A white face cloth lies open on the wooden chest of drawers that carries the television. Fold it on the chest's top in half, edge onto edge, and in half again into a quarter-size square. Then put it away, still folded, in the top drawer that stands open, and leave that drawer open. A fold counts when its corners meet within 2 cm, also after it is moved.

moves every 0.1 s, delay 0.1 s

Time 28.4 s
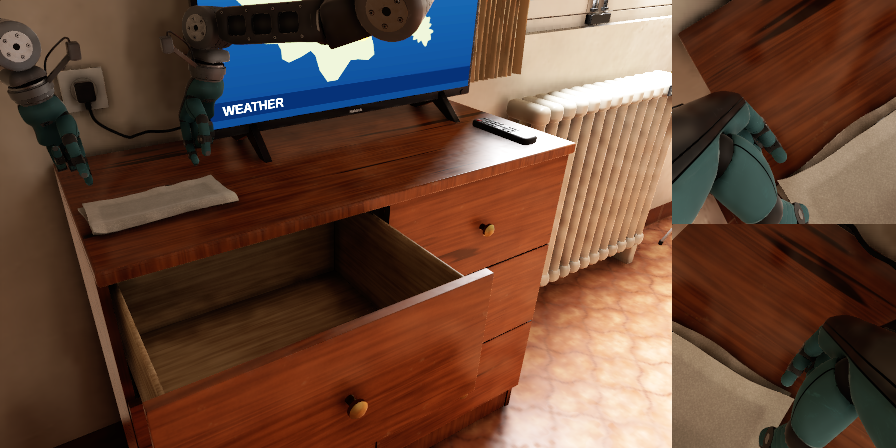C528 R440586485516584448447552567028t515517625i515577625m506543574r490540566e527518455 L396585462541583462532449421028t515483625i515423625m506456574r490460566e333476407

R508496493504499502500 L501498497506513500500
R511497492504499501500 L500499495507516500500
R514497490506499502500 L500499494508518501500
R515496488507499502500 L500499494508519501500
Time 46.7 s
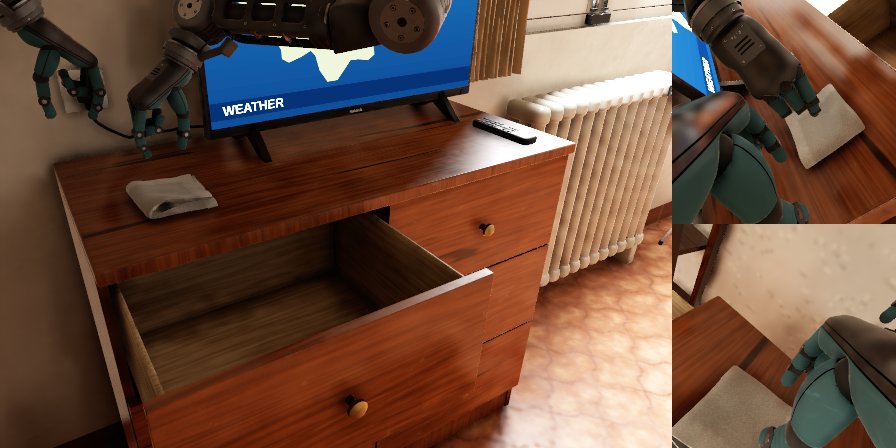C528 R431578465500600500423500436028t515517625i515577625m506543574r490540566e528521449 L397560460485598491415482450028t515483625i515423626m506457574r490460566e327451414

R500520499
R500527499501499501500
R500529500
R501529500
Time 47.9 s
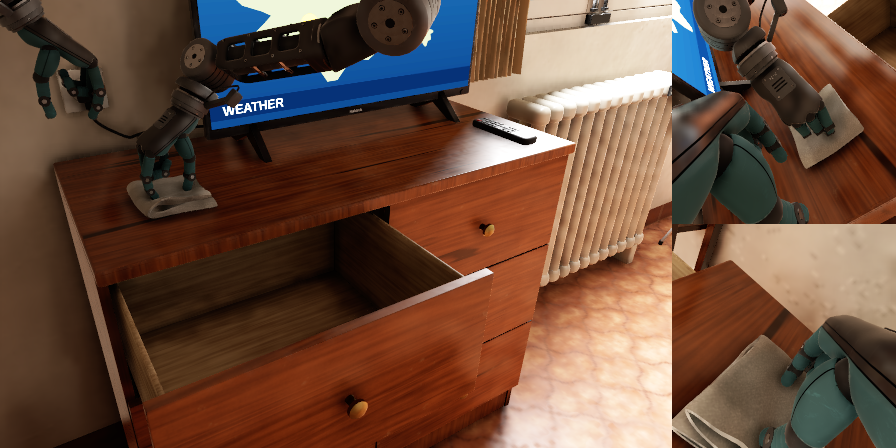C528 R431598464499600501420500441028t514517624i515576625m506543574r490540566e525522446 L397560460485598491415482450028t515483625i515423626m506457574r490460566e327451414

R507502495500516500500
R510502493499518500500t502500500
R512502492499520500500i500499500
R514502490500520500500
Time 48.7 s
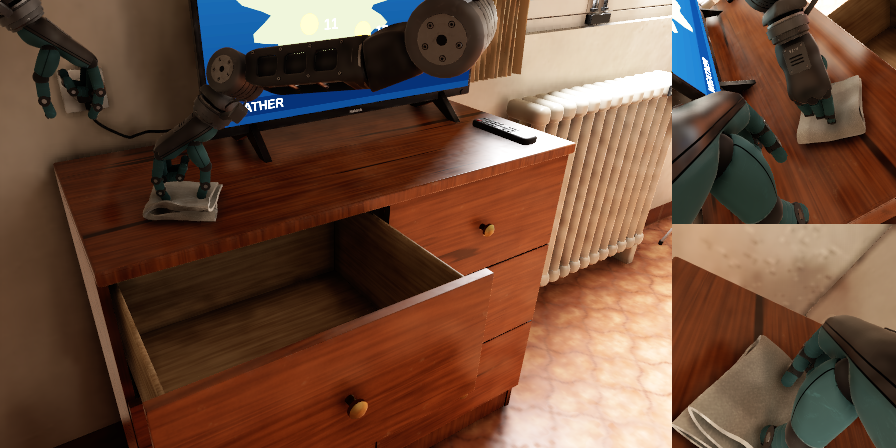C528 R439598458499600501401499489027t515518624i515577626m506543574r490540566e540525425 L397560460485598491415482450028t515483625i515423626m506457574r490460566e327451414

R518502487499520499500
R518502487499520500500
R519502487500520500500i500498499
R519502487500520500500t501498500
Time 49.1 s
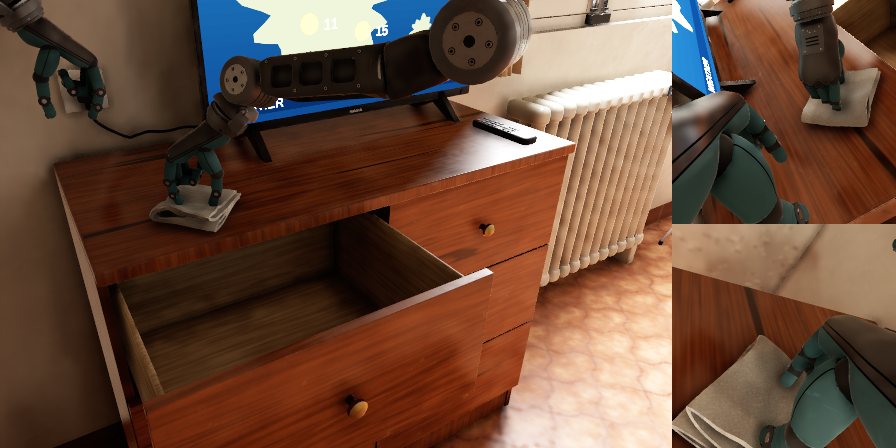C528 R446598453499600500401499517027t516518624i515576626m506543574r490540566e545524409 L397560460485598491415482450028t515483625i515423626m506457574r490460566e327451414

R518502487500520499500t501497501
R518502488500520499500
R517501488500520500500
R517502489500520500500e493484459
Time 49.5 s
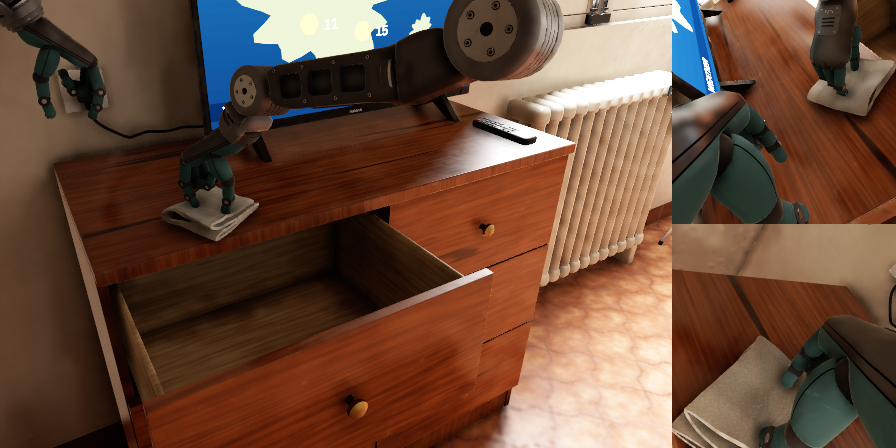C528 R452598448499600500410499544027t516517625i515575625m506543574r490540566e545519391 L397560460485598491415482450028t515483625i515423626m506457574r490460566e327451414

R516502489500520499500i500500501e492484464
R514502491500520499500t500498500e490484468
R513502492500519499500e488484470
R511502493500516500500e489486476
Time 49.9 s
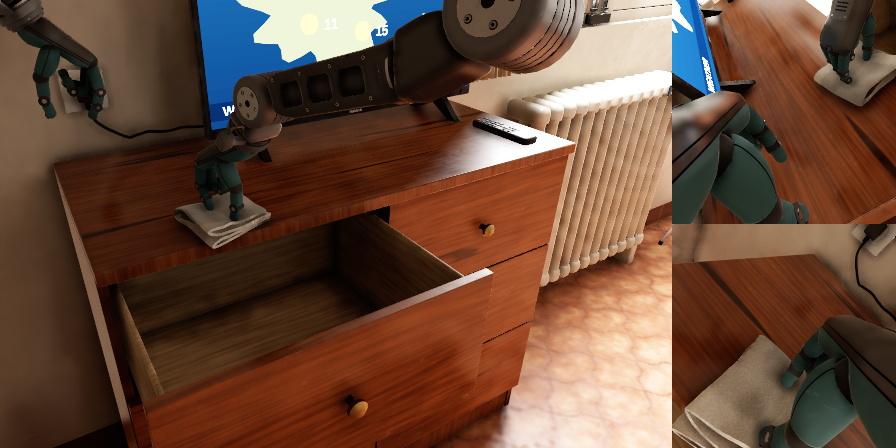C528 R457598444500600500425500566027t515518624i515576626m506543574r490540566e541513378 L397560460485598491415482450028t515483625i515423626m506457574r490460566e327451414

R510502493500513500500e491488481
R508502496500511499500e490490485
R505502497500509499500i500499499e490492488
R503502498t500497500e493495493
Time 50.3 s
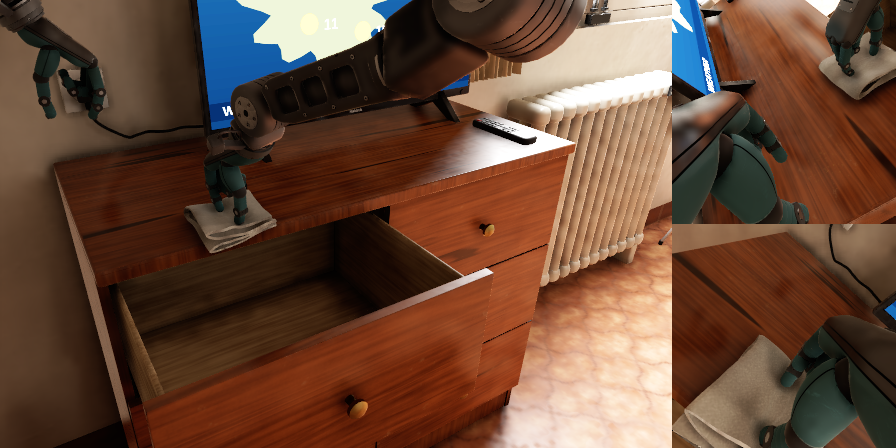C528 R460598442500600500436500577027t515518624i515576626m506543574r490540566e537509372 L397560460485598491415482450028t515483625i515423626m506457574r490460566e327451414

R503501499500502500500e498498497
R502494499e507500501
R502488499e513502503
R502490500e510501502
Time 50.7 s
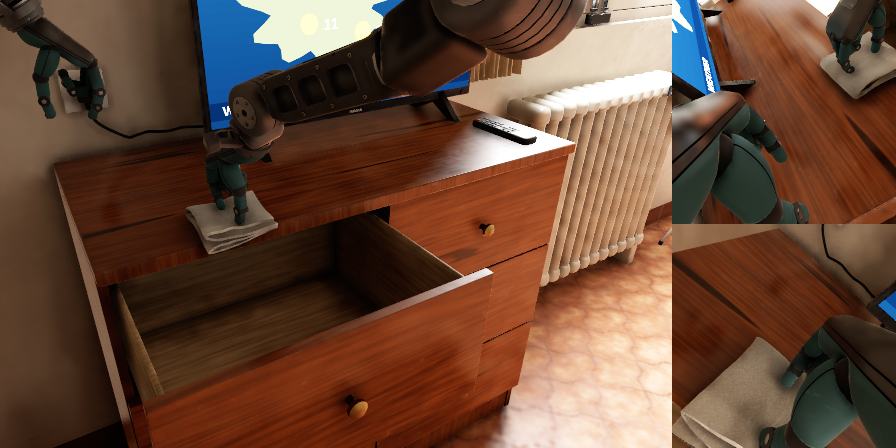C528 R460595442500600500438500578029t515516624i515576625m506543574r490540566e539508371 L397560460485598491415482450028t515483625i515423626m506457574r490460566e327451414

R500495501500501500500t500501500i500501500e504501501
hold
Rt500502500
hold
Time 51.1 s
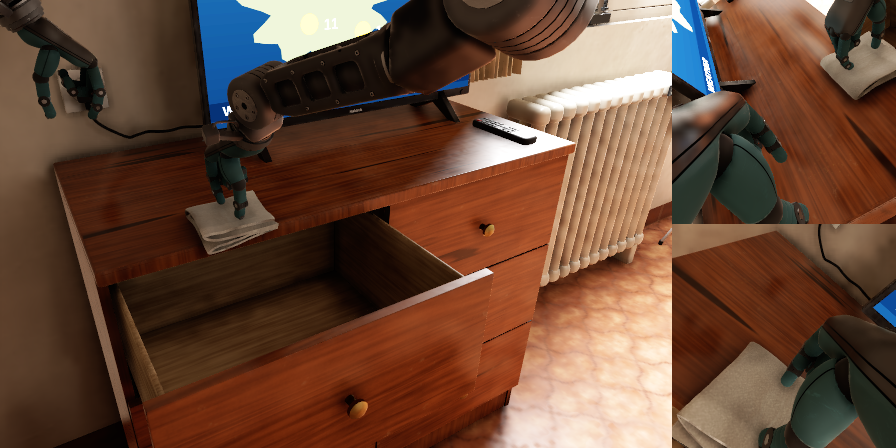C528 R460594442500600500438500579028t515517624i515577625m506543574r490540566e540509372 L397560460485598491415482450028t515483625i515423626m506457574r490460566e327451414

hold
hold
R500500501
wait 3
R506499493504496503500t500491500i500509501e519498501
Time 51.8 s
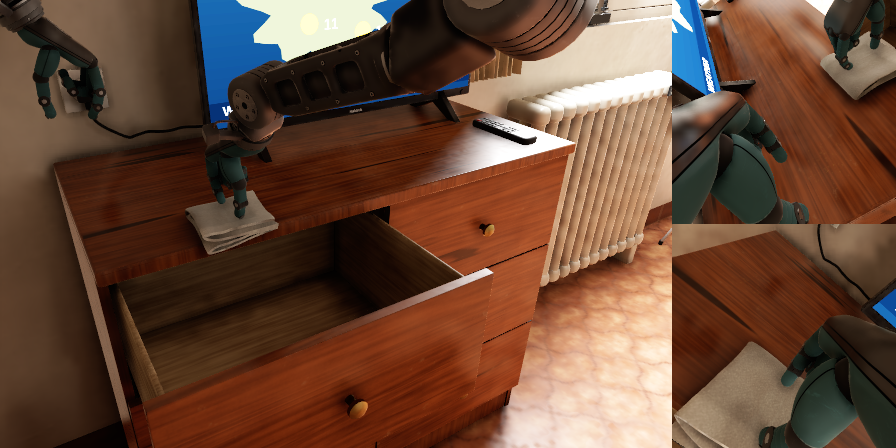C528 R460594442500600500438500579028t515517624i515577625m506543574r490540566e540509372 L397560460485598491415482450028t515483625i515423626m506457574r490460566e327451414

R512498485507492506500
R518498479509489509500i500507500
R516498479510488511500
R514502483512490512500
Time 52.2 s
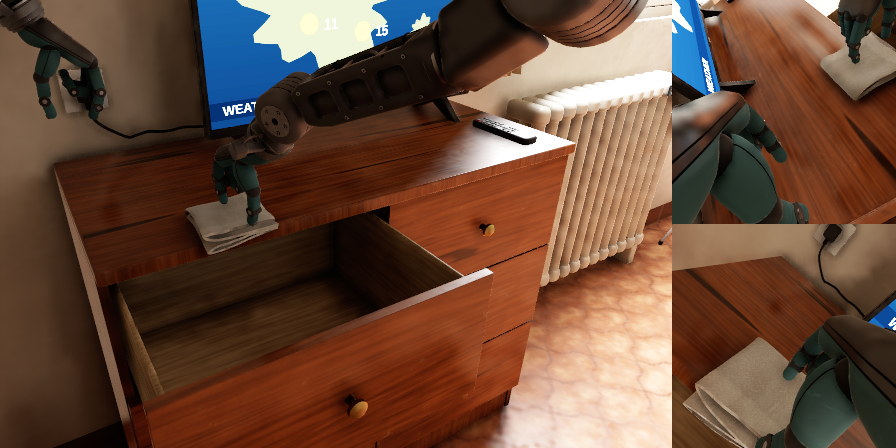C528 R466593436488599512429483568041t515509624i515585625m506543574r490540566e554505371 L397560460485598491415482450028t515483625i515423626m506457574r490460566e327451414

R511507487513493513500
R507512489512496514500
R506514492512497515500
R505513495513498515500e479504498
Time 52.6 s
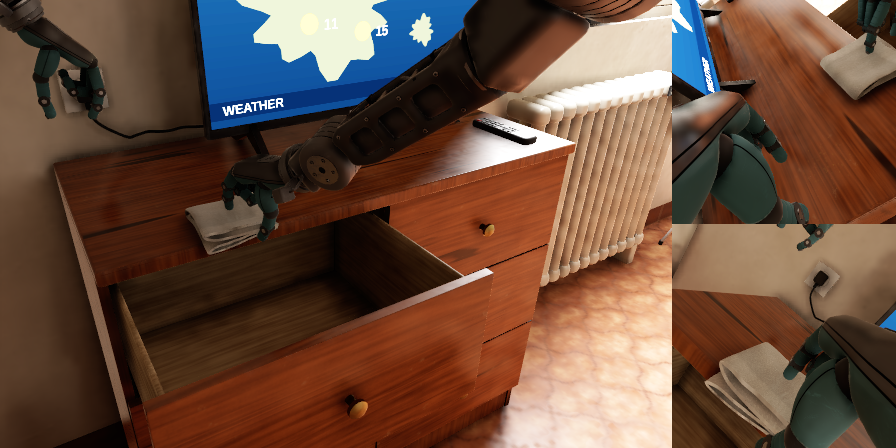C528 R469597431468591527430458558041t515508624i515586625m506543574r490540566e550500364 L397560460485598491415482450028t515483625i515423626m506457574r490460566e327451414

R504512496513499515500e488511509
R502512499513501515500e491517516
R501512501513504514500e486520519
R498510503512506514500
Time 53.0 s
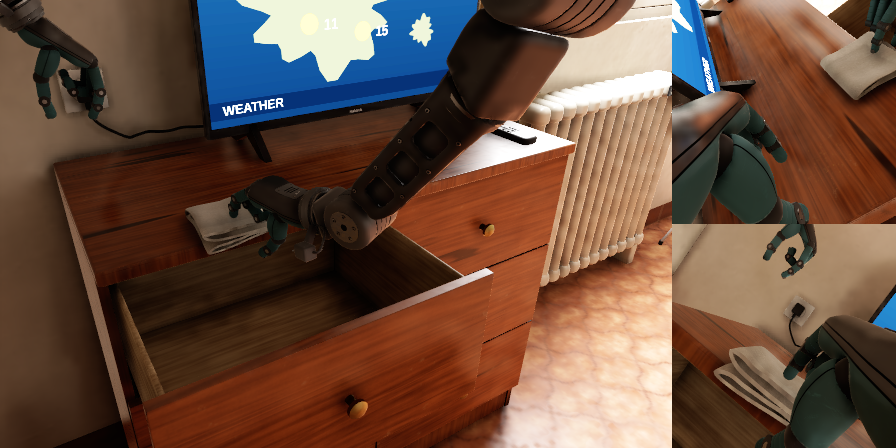C528 R470602431451575544443434549041t515508624i515586625m506543574r490540566e544506370 L397560460485598491415482450028t515483625i515423626m506457574r490460566e327451414

R495507506511506513500
R491504510509503510500
R488501512506501506500
R491496508
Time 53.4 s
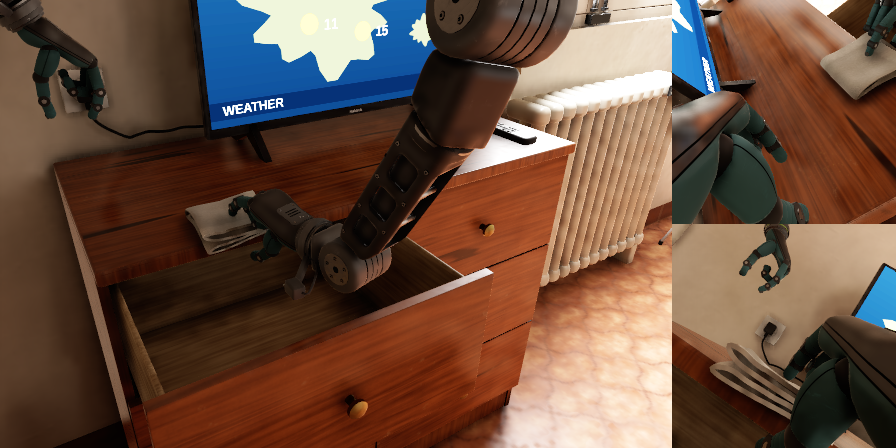C528 R466603435443561556456421542041t515508624i515586625m506543574r490540566e536513378 L397560460485598491416482449028t515483625i515423626m506457574r490460566e327451414

R496492503
R500489500499500499500
R500488500498500498500
R499488501498500498500
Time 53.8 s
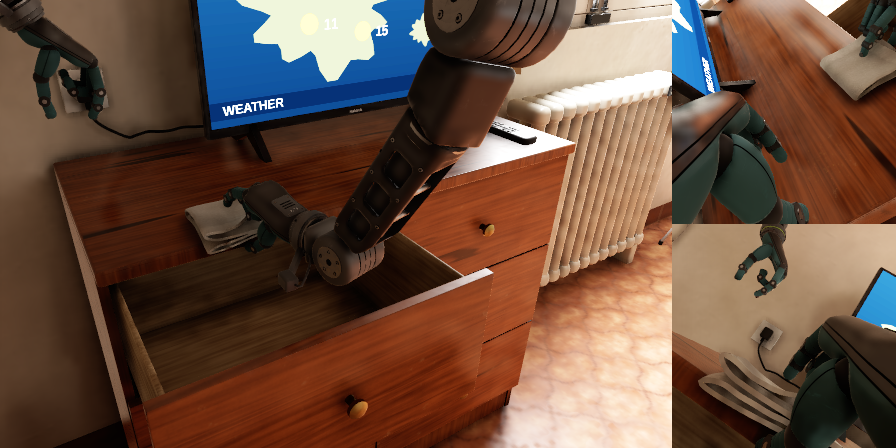C528 R465599436444562555455421543041t515508624i515586625m506543574r490540566e538511375 L397560460485598491415482450028t515483625i515423626m506457574r490460566e327451414

R500490500498500498500e510493491
R500494501
R500497500499500499500
hold
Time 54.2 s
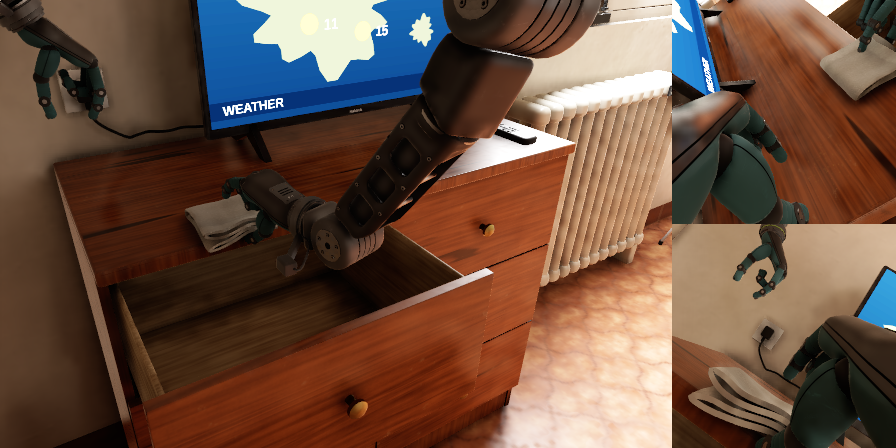C528 R465596436445564554453423544041t515508624i515586625m506543574r490540566e540509372 L397560460485598491415482450028t515483625i515423626m506457574r490460566e327451414

hold
R500501500
hold
Rt500507500i500495500
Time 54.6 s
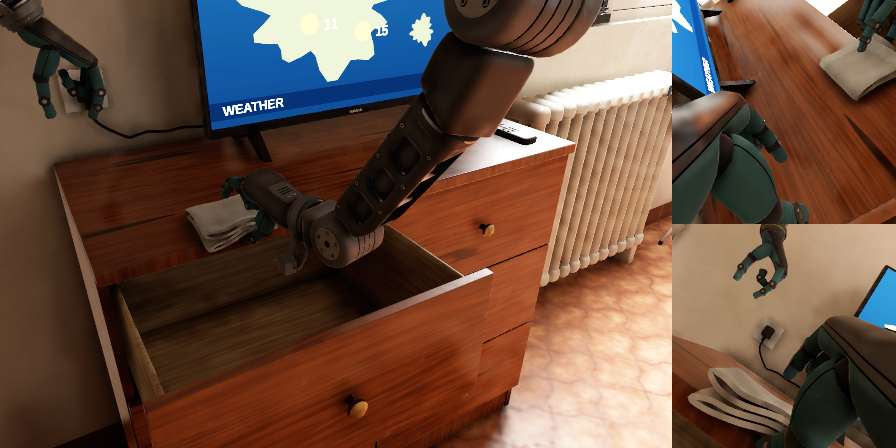C528 R465596436446565554453424545041t515508624i515586625m506543574r490540566e540509372 L397560460485598491415482450028t515483625i515423626m506457574r490460566e327451414

R501501499
Ri500495500
R501502499t500504500i500495500
Ri500495500
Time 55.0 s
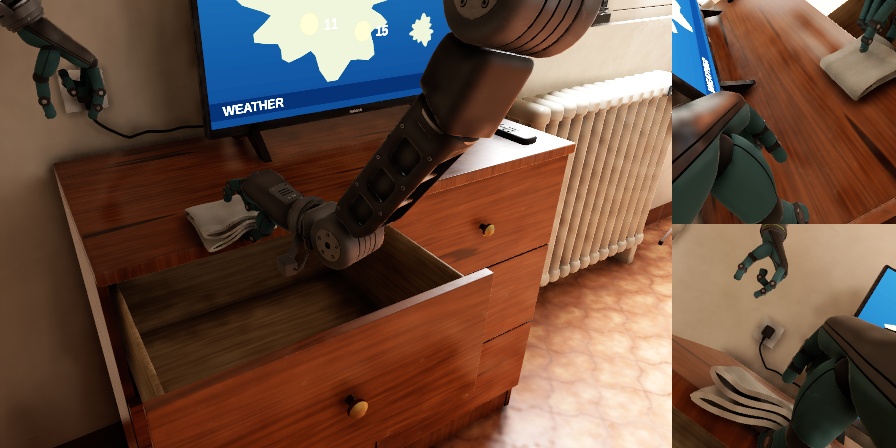C528 R465597436446565554453424545031t515515624i515580625m506543574r490540566e540509372 L397560460485598491415482450028t515483625i515423626m506457574r490460566e327451414

R501501500t500503500i500495500
R501501499t500503500i500495500
R501502499t500504500i500495500
R501502499t500504500i500495500
